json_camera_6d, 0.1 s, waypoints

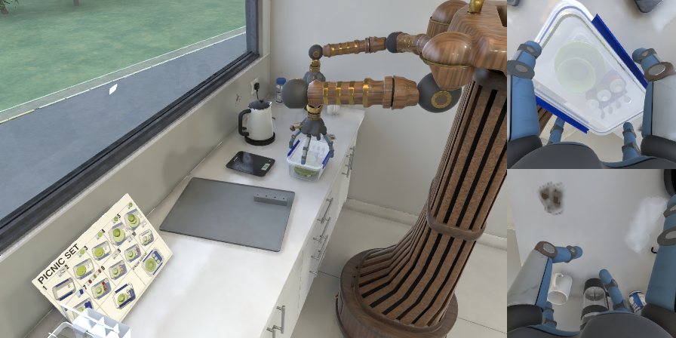R 350 -408 2194, 2 83 56, -55 -46 70, 53, tips 0 -37 179, 146 0 158, 0 36 179, -146 0 157. L 288 -96 1847, 2 82 57, -90 -23 36, 189, tips 0 105 180, 119 0 175, 0 -103 180, -124 0 174. Base. Camera 1102, -2 -82 -57
{"right": {"position": [0.350, -0.408, 2.194], "rotation": [-0.837, 0.319, -0.445, -0.548, -0.457, 0.701], "gripper": 0.053, "thumb": [0.000, -0.037, 0.179], "index": [0.146, 0.000, 0.158], "middle": [0.000, 0.036, 0.179], "ring": [-0.146, 0.000, 0.157]}, "left": {"position": [0.288, -0.096, 1.847], "rotation": [-0.429, 0.524, -0.735, -0.903, -0.231, 0.362], "gripper": 0.189, "thumb": [0.000, 0.105, 0.180], "index": [0.119, 0.000, 0.175], "middle": [0.000, -0.103, 0.180], "ring": [-0.124, 0.000, 0.174]}, "base": [0.000, 0.000, 0.000]}

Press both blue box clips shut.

{"right": {"position": [0.350, -0.408, 2.194], "rotation": [-0.837, 0.320, -0.445, -0.548, -0.457, 0.701], "gripper": 0.053, "thumb": [0.000, -0.037, 0.179], "index": [0.146, 0.000, 0.158], "middle": [0.000, 0.036, 0.179], "ring": [-0.146, 0.000, 0.157]}, "left": {"position": [0.288, -0.096, 1.847], "rotation": [-0.430, 0.526, -0.733, -0.902, -0.226, 0.367], "gripper": 0.190, "thumb": [0.000, 0.105, 0.180], "index": [0.120, 0.000, 0.175], "middle": [0.000, -0.105, 0.181], "ring": [-0.122, 0.000, 0.175]}, "base": [0.000, 0.000, 0.000]}
